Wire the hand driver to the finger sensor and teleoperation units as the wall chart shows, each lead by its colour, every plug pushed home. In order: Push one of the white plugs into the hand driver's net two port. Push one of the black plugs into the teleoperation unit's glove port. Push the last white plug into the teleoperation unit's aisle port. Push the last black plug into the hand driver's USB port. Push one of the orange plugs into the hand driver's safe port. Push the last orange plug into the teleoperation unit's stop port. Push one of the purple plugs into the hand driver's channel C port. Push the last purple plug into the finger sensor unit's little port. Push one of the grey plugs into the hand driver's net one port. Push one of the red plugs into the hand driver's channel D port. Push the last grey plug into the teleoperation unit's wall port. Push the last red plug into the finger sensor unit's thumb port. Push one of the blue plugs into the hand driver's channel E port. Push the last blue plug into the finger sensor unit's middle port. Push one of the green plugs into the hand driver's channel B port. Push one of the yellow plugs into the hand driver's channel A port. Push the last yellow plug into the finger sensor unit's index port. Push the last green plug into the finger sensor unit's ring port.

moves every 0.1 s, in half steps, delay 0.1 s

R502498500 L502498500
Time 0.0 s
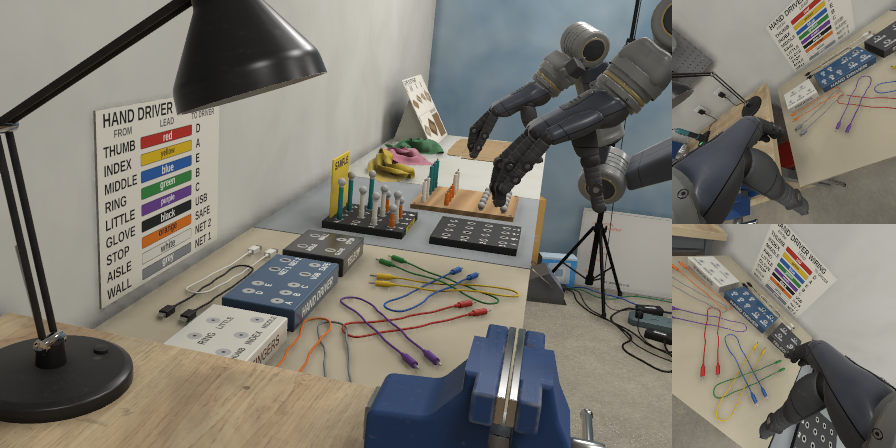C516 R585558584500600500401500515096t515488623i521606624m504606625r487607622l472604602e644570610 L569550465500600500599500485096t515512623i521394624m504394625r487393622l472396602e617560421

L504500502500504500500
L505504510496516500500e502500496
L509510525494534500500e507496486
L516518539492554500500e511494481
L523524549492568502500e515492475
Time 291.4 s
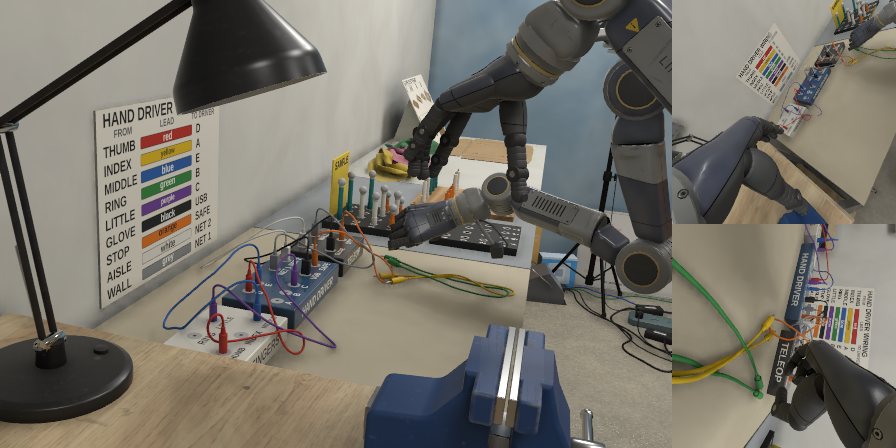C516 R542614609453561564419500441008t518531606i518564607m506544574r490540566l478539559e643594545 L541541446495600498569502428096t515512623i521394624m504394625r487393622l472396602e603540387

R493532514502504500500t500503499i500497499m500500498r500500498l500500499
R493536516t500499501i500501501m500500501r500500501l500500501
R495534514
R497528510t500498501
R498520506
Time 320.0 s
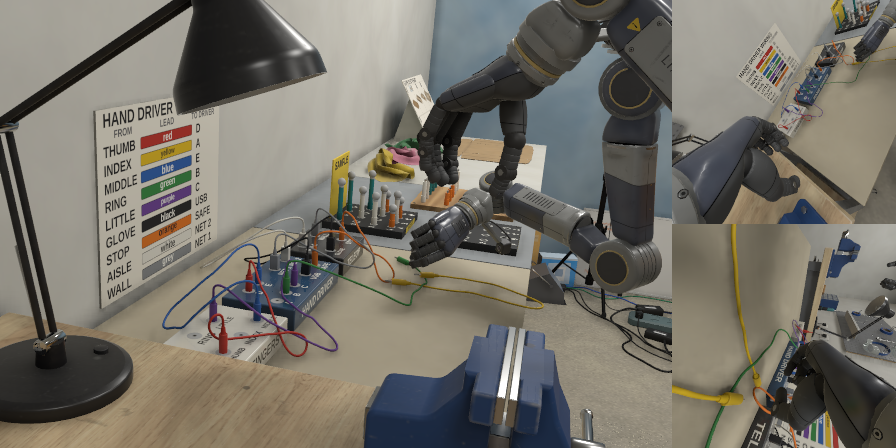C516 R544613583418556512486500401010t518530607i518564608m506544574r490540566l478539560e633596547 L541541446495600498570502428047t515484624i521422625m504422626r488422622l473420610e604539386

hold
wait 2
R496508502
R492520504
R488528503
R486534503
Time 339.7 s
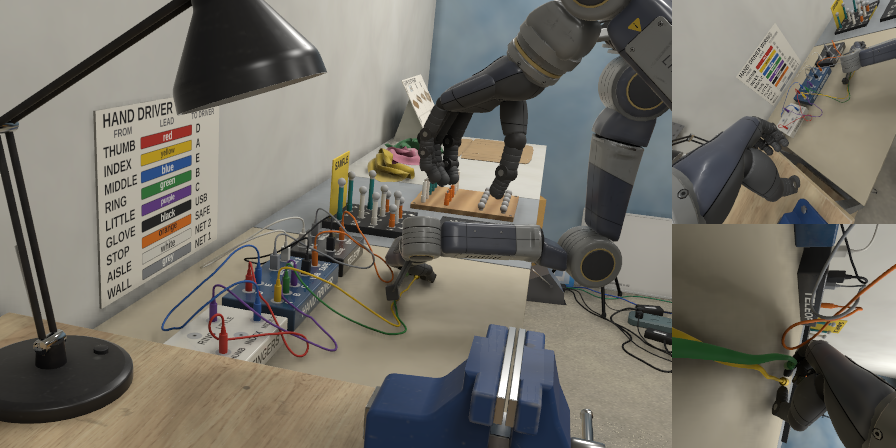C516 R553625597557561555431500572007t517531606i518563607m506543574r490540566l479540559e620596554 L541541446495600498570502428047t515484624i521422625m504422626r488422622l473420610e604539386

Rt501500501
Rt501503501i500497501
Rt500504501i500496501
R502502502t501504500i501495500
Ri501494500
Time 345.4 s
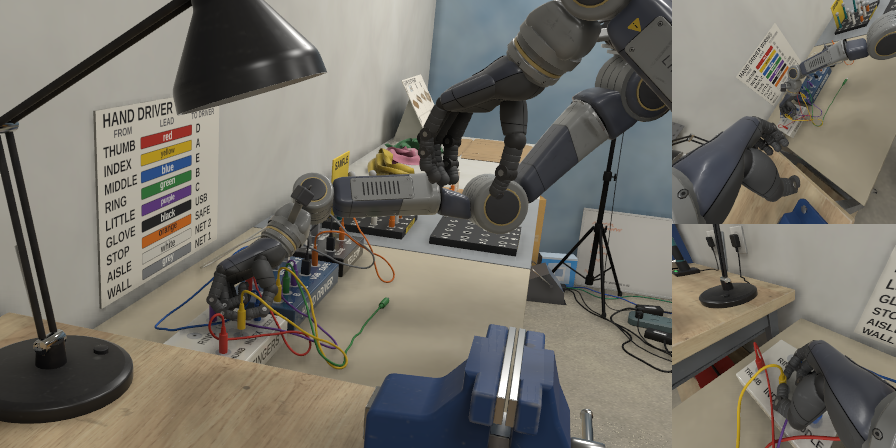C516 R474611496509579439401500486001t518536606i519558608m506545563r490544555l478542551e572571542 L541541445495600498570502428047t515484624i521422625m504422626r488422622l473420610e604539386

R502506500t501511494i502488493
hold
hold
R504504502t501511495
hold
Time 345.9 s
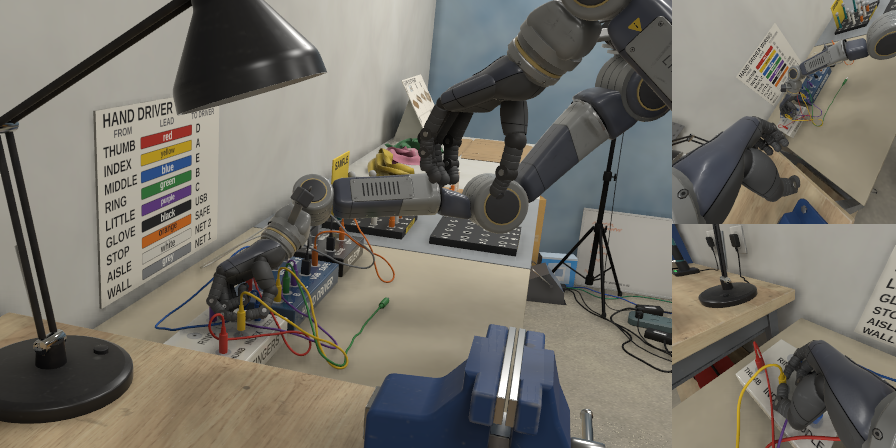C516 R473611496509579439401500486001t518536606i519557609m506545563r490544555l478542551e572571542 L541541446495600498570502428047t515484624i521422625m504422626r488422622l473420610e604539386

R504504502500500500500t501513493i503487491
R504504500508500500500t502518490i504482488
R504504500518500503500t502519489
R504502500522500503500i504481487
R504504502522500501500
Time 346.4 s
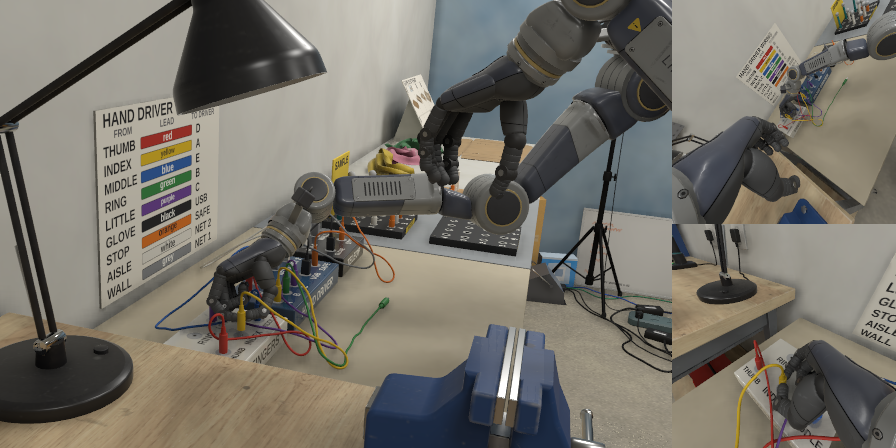C516 R473611496508583444401500486000t518536606i518557608m506545563r490544556l478542551e572571542 L541541446495600498570502428047t515484624i521422625m504422626r488422622l473420610e604539386

R504508502514500501500
R504512502
R506516502
R506520502
R506524502
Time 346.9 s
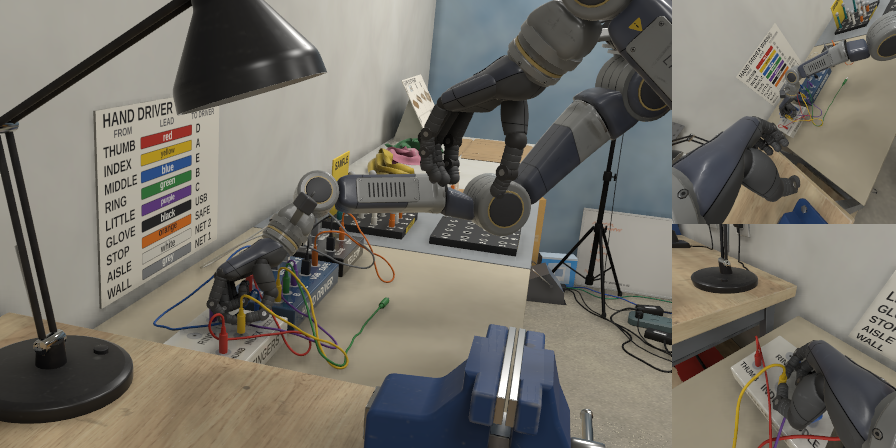C516 R474612496506588453401500486000t518536606i519558609m506545563r490544556l478542551e572571541 L541541445495600498570502428047t515484624i521422625m504422626r488422622l473420610e604539386

R508528502
R508530502
R510528503
R510530503
hold
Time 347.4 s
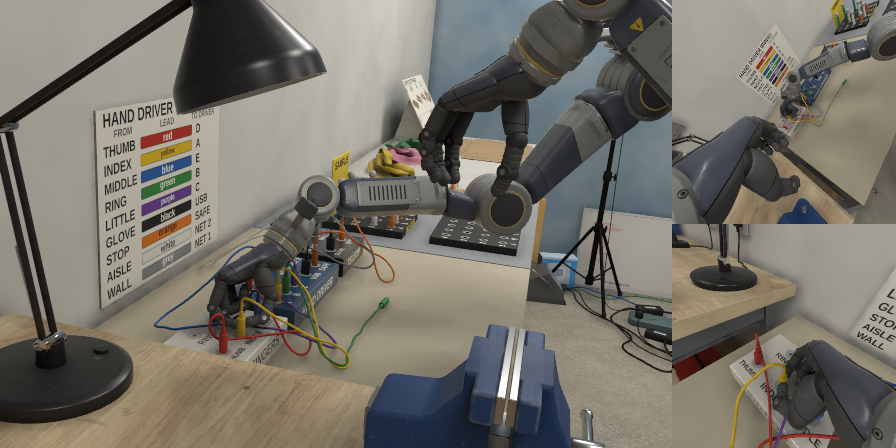C516 R474614497505588453401499487000t519536605i519558608m506545563r490544556l478542551e573571541 L542541446495600498570502428047t515484624i521422625m504422626r488422622l473420610e604539386

hold
R506516500
R502506500
R502500500
R502498500
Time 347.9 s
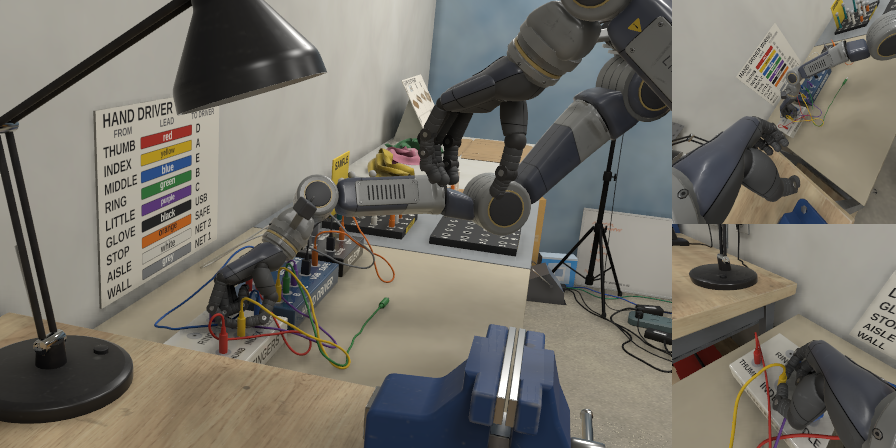C516 R473614497507588453401500486000t519536606i519557608m506545563r490544556l478542551e572571541 L541541446495600498570502428047t515484624i521422625m504422626r488422622l473420610e604539386

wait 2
Rt501517490i503483489m500500501r500499501l500500501
R502498502t500509495i501492494m500499505r500498503l500500503
R501482512t499498500i499503498m500499509r500499505l501498507
R501454522t499494502i499507499m500501508r500498506l501498504
R503412526504502502500t500492502i499508500m500500507r500499505l500499503
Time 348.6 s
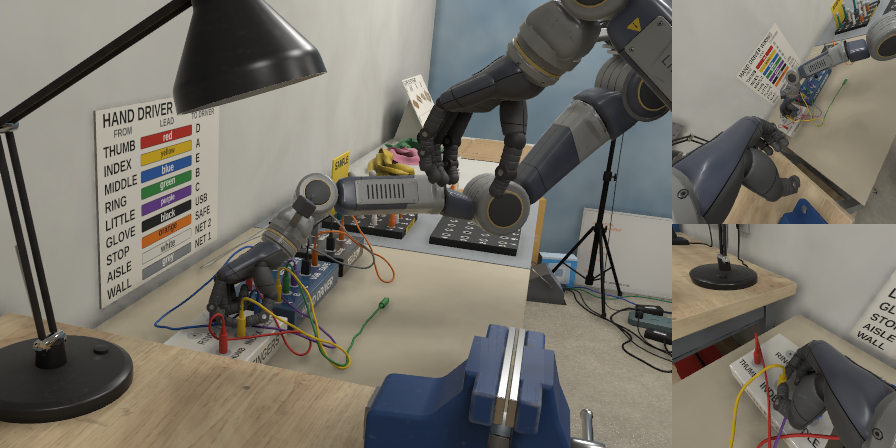C516 R473613497507588454401501486000t518536606i518557608m506544567r490542558l478541554e572571541 L541541445495600498570502428047t515484624i521422625m504422626r488422622l473420610e604539386

R512386529514504503500t500495501i499505501r500499504l500500502
R540394540530510502500t500499499m500500501
R565418554544516502500m500500501r500500502
R583454565552520501500r500500502l500500501
R592484573558520499500
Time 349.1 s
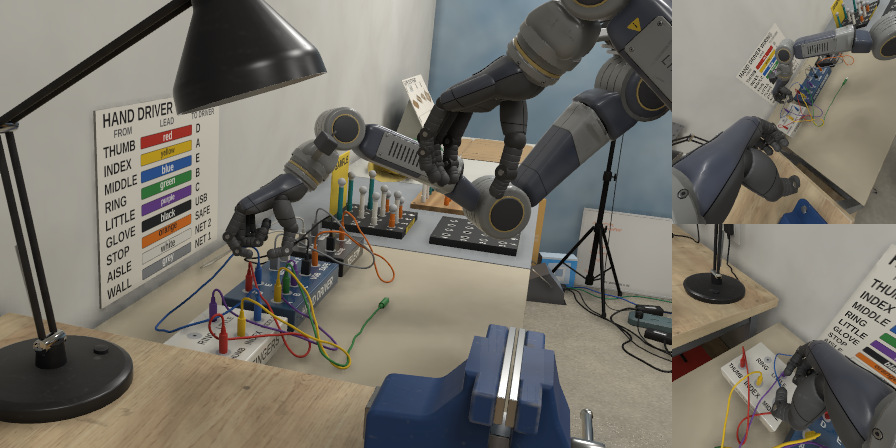C516 R481588508501596473400500494010t517530607i518565608m506544574r490541565l478540558e574573543 L541541446495600498570502428047t515484624i521422625m504422626r488422622l473420610e604539386

R592498575560520497500
R590500573558522493500l501499501
R588502573559522491500
R588504573559522489500
R590506575559522487500
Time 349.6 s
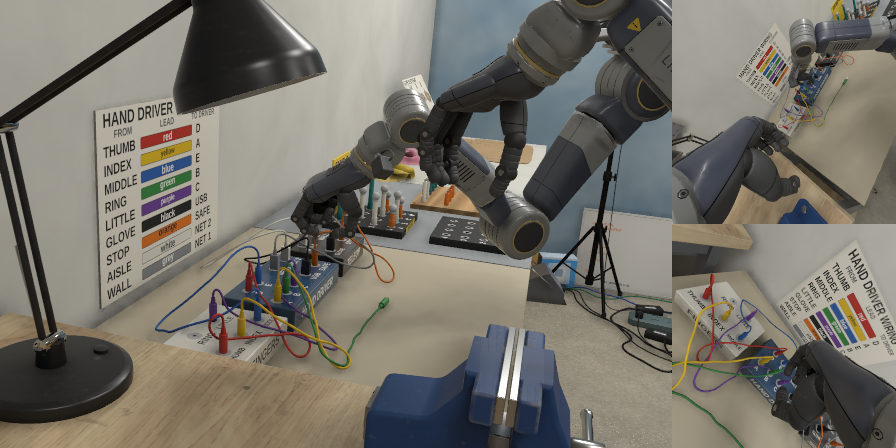C516 R508587532505595531401499517009t517530606i518565608m506544575r490541566l479539559e586583547 L541541446495600498570502428047t515484624i521422625m504422626r488422622l473420610e604539386

R588514575559520483500
R577548566555520481500
R561584553551520483500
R538602534539514486500
R519602517525508491500
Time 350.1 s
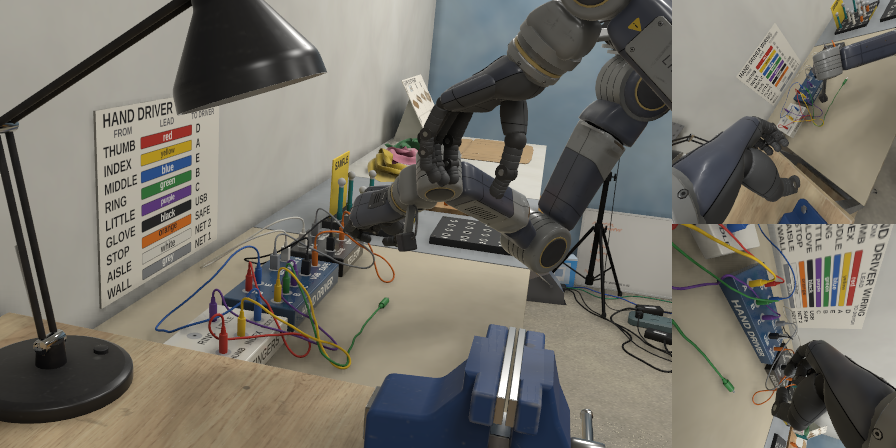C516 R527596550524570568406500534009t517530606i518565608m506544575r490541566l479539559e596589551 L541541446495600498570502428047t515484624i521422625m504422626r488422622l473420610e604539386

R510578507512504495500
R506548504
R504520502
R504506502
hold
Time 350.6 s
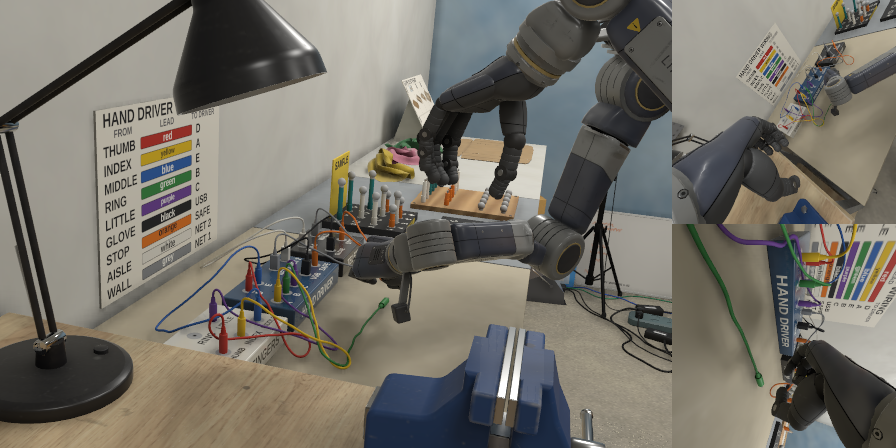C516 R530614553530560574407500538009t517530606i518565608m506544575r490541566l479539559e601591551 L541541445495600498570502428047t515484624i521422625m504422626r488422622l473420610e604539386

hold
hold
R504498500
R506498500 B502499500
R510500499 B504498500
R512500497 B506497500
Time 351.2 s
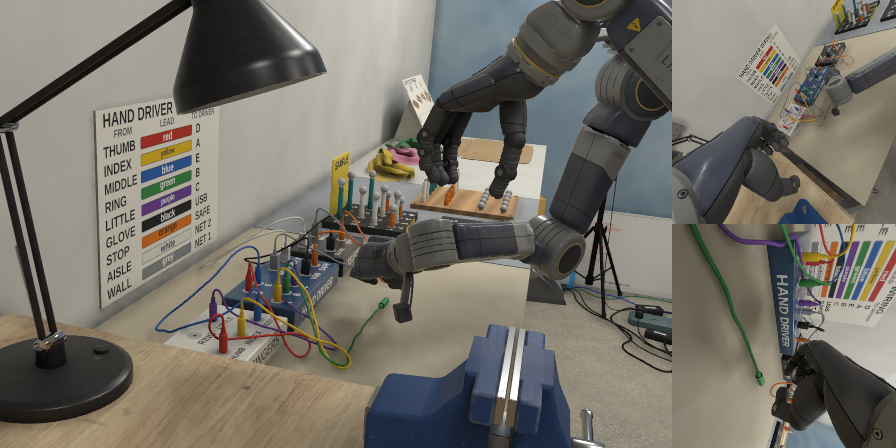C516 R531614553530560574407500538009t517530606i518565608m506544575r490541566l479539559e601592552 L541541446495600498570502428047t515484624i521422625m504422626r488422622l473420610e603539387

R516500497 B507497500
R518500497 B509496500
R522498495 B510495500
R526498493 B511495500
R526500493 B512495500
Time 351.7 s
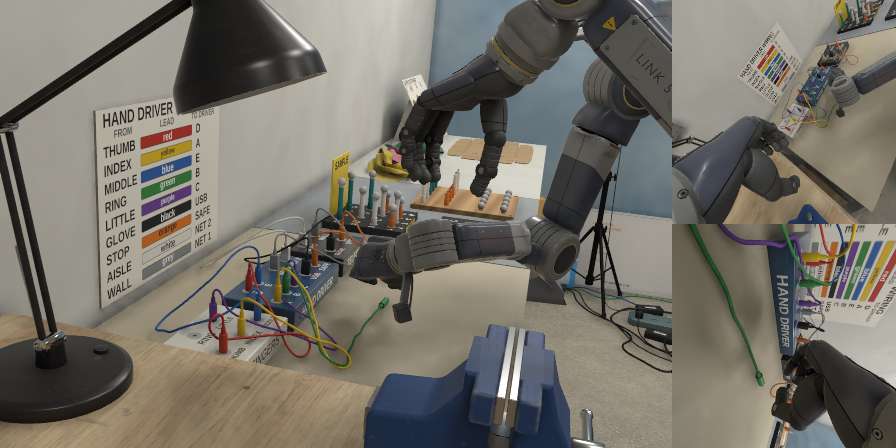C516 R530614553530560574407500537009t517530606i518565608m506544575r490541566l479539559e599593554 L535541447495600498570502428047t515484624i521422625m504422626r488422622l473420610e598539388

R528500494 B513494500
R530500492 B513494500
R530500492 B514493500
R532498492 B514493500
R530498494 B514493500
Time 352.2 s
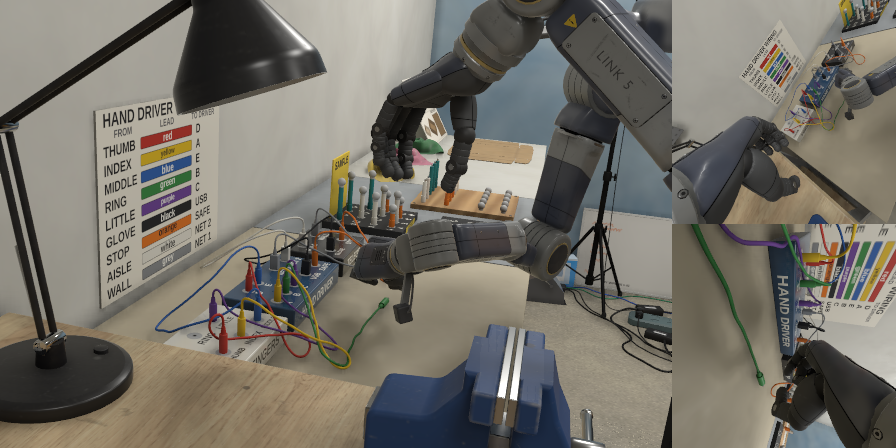C516 R530613553530560574407500537009t517530606i518565608m506544575r490541566l479539559e596594557 L527541450495600498570502428047t515484624i521422625m504422626r488422622l473420610e590539391

R532500492 B514494499
R532500492 B514494499
R530500492 B514493500
R528498492e520502493 B513493500
R526500493e525502489 B512494500
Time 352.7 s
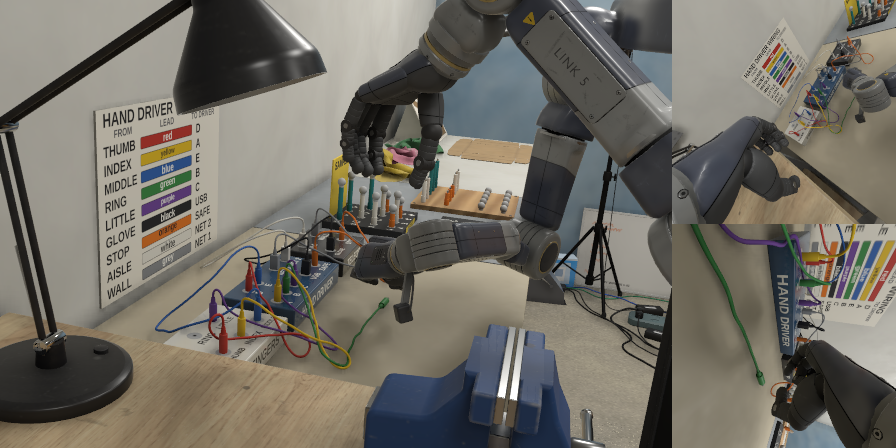C516 R531613553530560574407500538009t517530606i518565608m506544575r490541566l479539559e594595559 L520541452495600498570502428047t515484624i521422625m504422626r488422622l473420610e583539393

R524500495e525504489 B511495500
R522498495e521504491 B511496500
R520500495e518502493 B509496500
R516500495e516500493 B507496500
R514498497e512500495 B506497500
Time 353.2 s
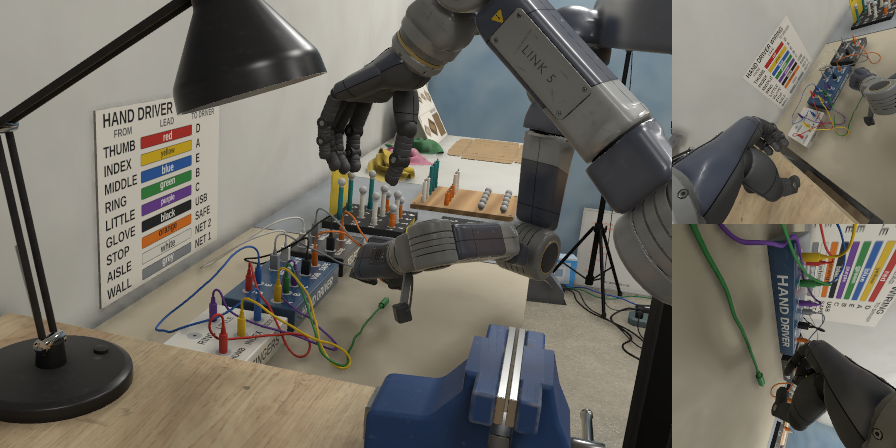C516 R530614553530560574407500538009t517530606i518565608m506544575r490541566l479539559e594596559 L513541454495600498569502428047t515484624i521422625m504422626r488422622l473420610e576539395

R512498501e508500496 B505498500
R508500500e506500496 B503499500
hold
hold
hold
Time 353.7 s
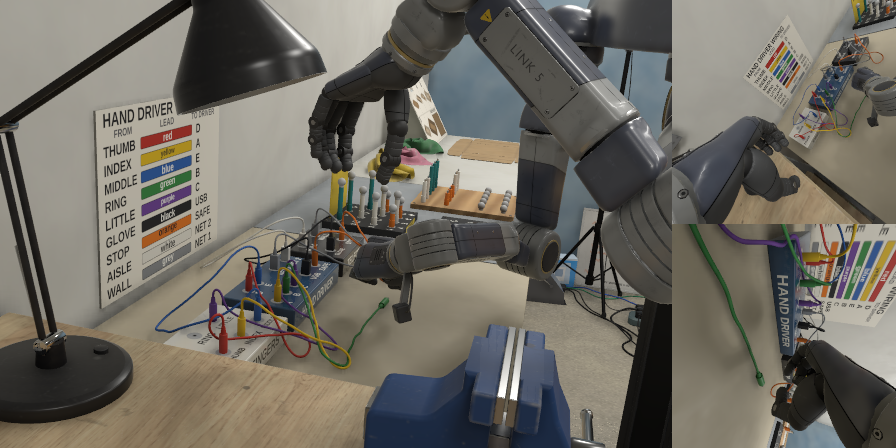C516 R530614553530560574407500538009t517530606i518565608m506544575r490541566l479539559e594596558 L512541455495600498569502428047t515484624i521422625m504422626r488422622l473420610e575539396

hold
hold
R502514508
R505530516
R507542522
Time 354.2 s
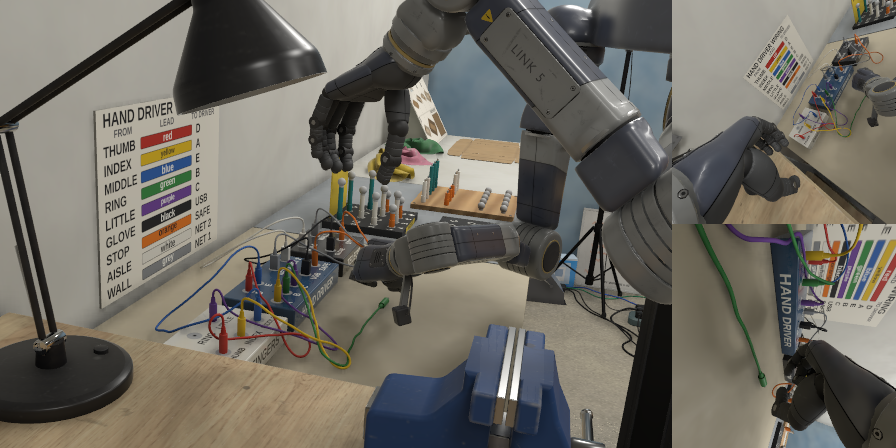C516 R530616554530560574407500538009t517530606i518565608m506544575r490541566l479539559e595596559 L512541455495600498569502428047t515484624i521422625m504422626r488422622l473420610e575539396

R507546520
R507536514
R504522508
R502512504
hold
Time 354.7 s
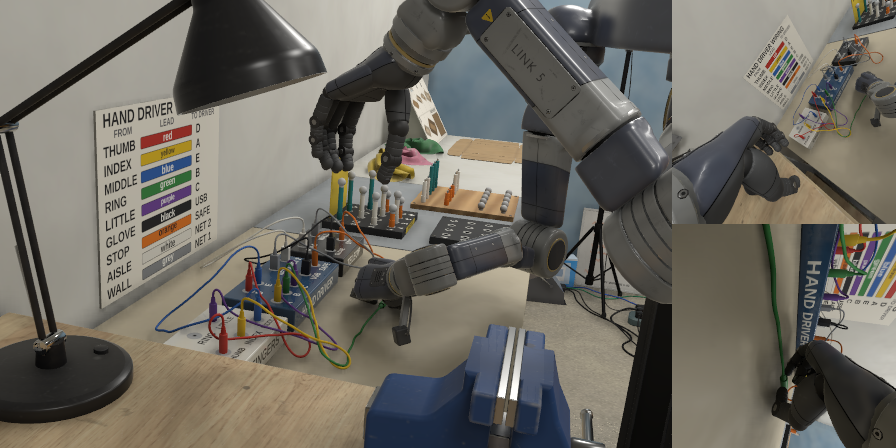C516 R531625557530560574407500538009t517530606i518564608m506544575r490541566l479539559e598596562 L512541455495600498569502428047t515484624i521422625m504422626r488422622l473420610e575539396

Ri500499500
Rt501499500
Rt501503500i500496500
Rt501504500i501495500
hold
Rt501503500i501495500
Ri501495500
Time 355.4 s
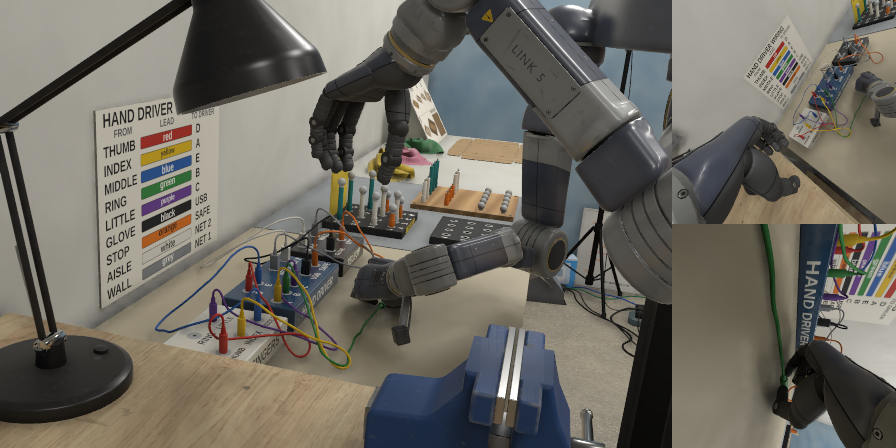C516 R531625557530560574407499538005t517533606i518562608m506544575r490541566l479539559e598596562 L512541455495600498569502428047t515484624i521422625m504422626r488422622l473420610e575539396

Ri501495500
Rt500502500i500495500
R504502502t500502500i500494499
R504488500t500499500i500498499
R500468496500498498500t501504497i501495496m500500498r500500498l500500498
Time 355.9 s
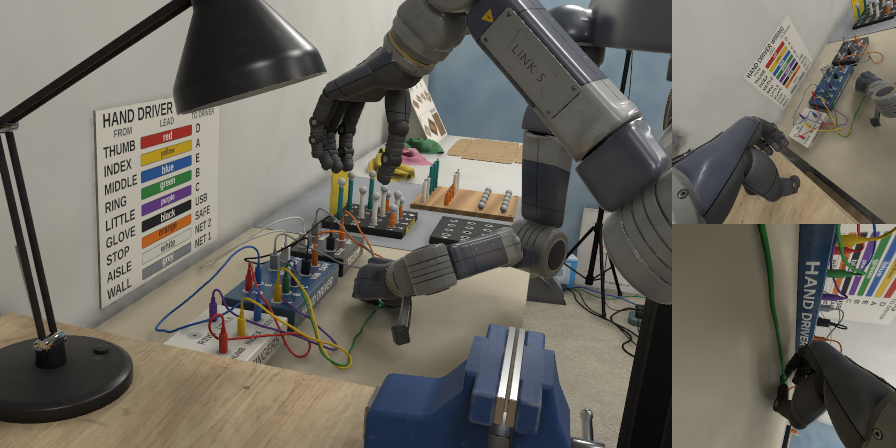C516 R531624557530560574407500538001t517535607i518558609m506544575r490541566l479539559e598596562 L512541455495600498569502428047t515484624i521422625m504422626r488422622l473420610e575539396

R487438479496496500500t502508495i502492495m500500497r500500497
R474416459492496504500t501505497i501496498m500500497l501500497
R461410440477490509500t500503498i500497498m500500497r500500497
R454414431463482512500m500500497r500500497l501501497
R448420429455476514500m500500497
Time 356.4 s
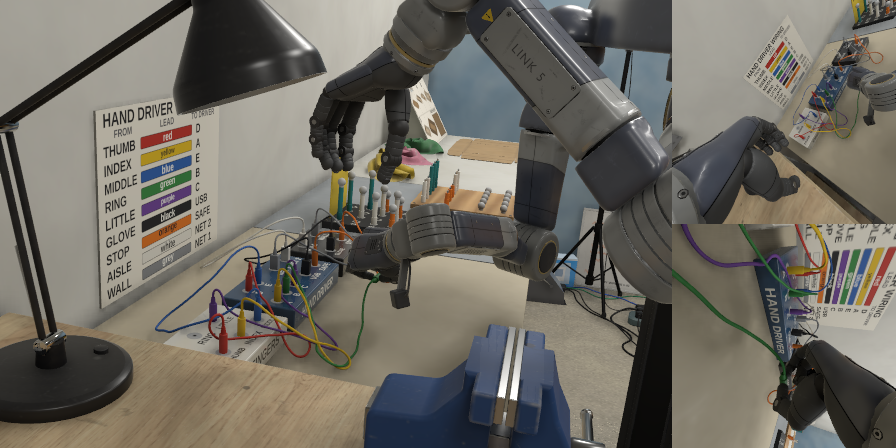C516 R526608548525568569406500533001t518535606i519558607m506544571r490540563l479539557e591595556 L512541455495600498569502428047t515484624i521422625m504422626r488422622l473420610e575539396

R442428429451474513500t500505499i501496499m500500497r500500497l500500498
R434440430447474509500t500505498i501495498m500500497l500500498
R426452432446472507500t500506498i501494498m500500497r500501497l500500498
R421460436444472505500t501507497i501493497m500500497l500501498
R419468438442474503500t501508496i501492496m500500497r500501498
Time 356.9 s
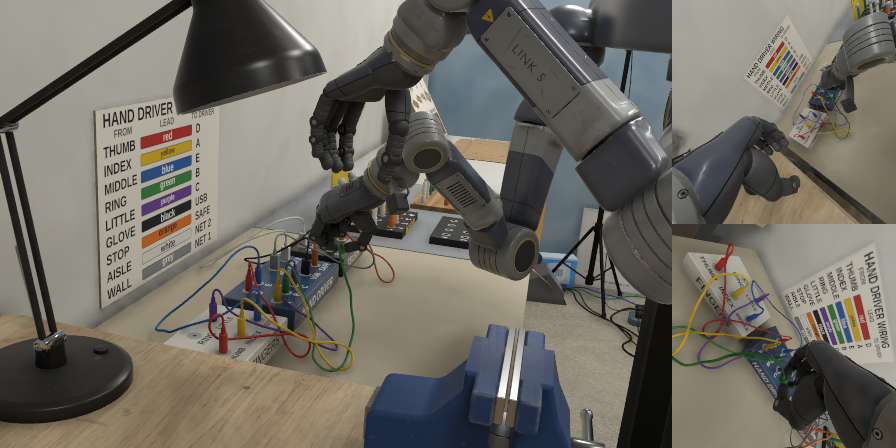C516 R505590524503596529400501506001t517535606i518558608m507544566r490541559l479540553e575590543 L512541455495600498569502428047t515484624i521422625m504422626r488422622l473420610e575539395

R417472439442474501500t501510495i502491495r499501498l500501499
R413474441442474497500t501511494i502490494m500501498l500501499
R407482443442474493500
R401492445444474491500r500501499
R400504453448476491500e437450485
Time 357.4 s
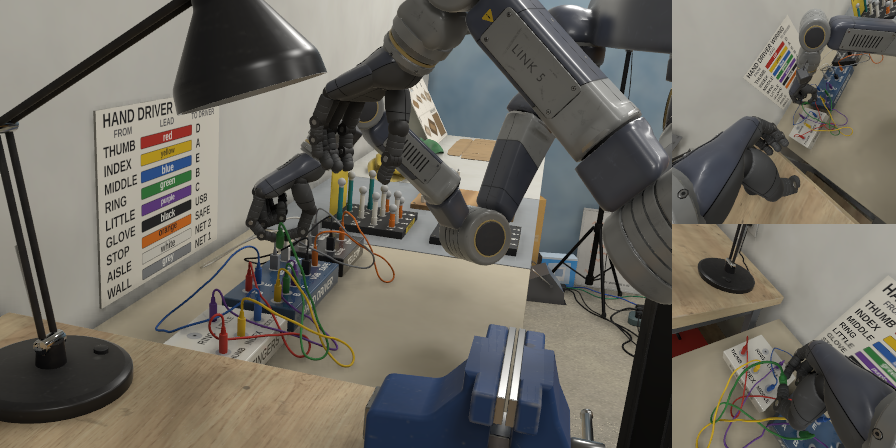C516 R483583506505598481402501482001t517535606i518557608m507545563r490542557l478541551e563583537 L512541455495600498569502428047t515484624i521422625m504422626r488422622l473420610e575539395

R402516461454478490500
R418546468460482490500
R437580477468486490500
R463598488478492493500
R488594497
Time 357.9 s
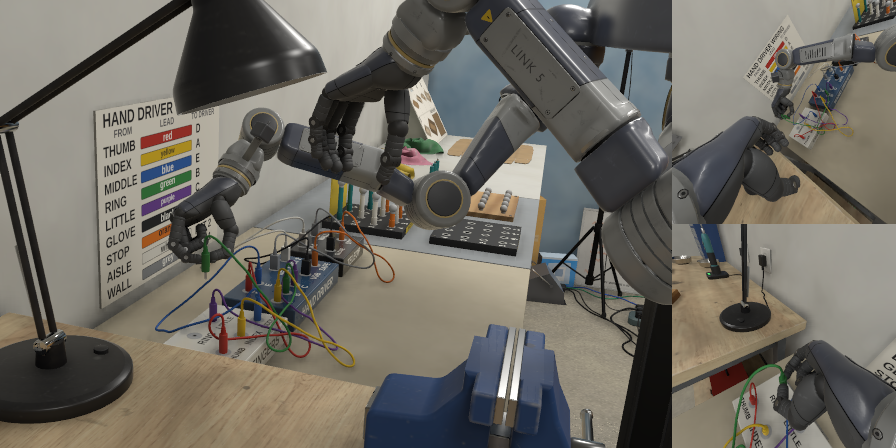C516 R459591494522582448408501462001t517535606i518557608m507545563r490542556l478541551e546569537 L512541455495600498569502428047t515484624i521422625m504422626r488422622l473420610e575539395

R502576502
R506552502
R506528502
Rt501508496i502492496
Rt501505498i501495498r500501499
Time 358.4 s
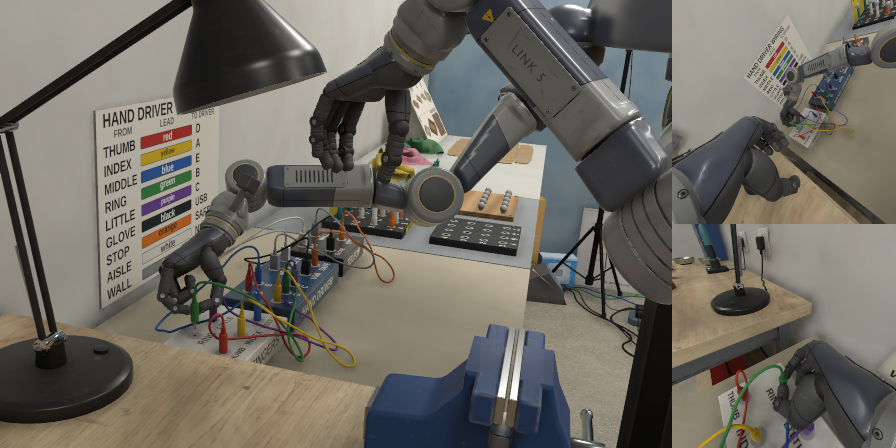C516 R457608493524580445408500461001t517535606i518557608m507545563r490542556l478541551e546570539 L512541455495600498569502428047t515484624i521422625m504422626r488422622l473420610e575539395

R502500502
hold
hold
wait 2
R502498504
hold
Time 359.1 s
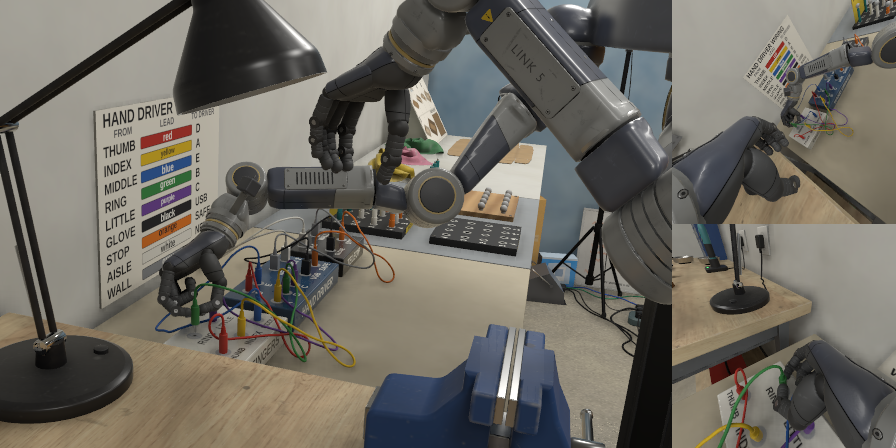C516 R457609493524580445408500461001t518535606i519557608m507545563r490543556l478541551e546570540 L512541455495600498569502428047t515484624i521422625m504422626r488422622l473420610e575539395

hold
hold
R502500500498500502500
R502502500496500502500
R502504502
R502506502
